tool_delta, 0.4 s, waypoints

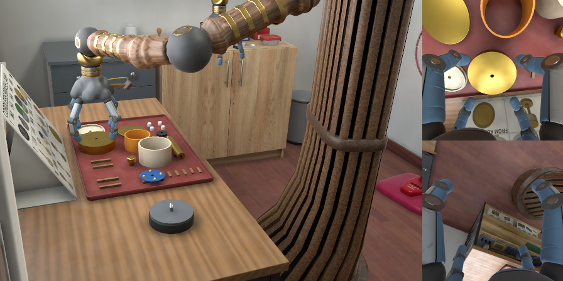R 48 521 2018, 0 100 0, 9 0 -100, 195, tips 0 -110 179, 109 0 179, 0 109 179, -109 0 179. L -345 613 1378, 0 100 0, 86 0 -52, 127, tips 0 73 179, 74 0 179, 0 -74 179, -73 0 179. Base. Camera 681, 2 42 91, 100 -4 0

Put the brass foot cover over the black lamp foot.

R500500500500500500500t500500500i500500500m500500500r500500500 L502501535500500500501t500500500i500500500m500500500r499500500 B500500500
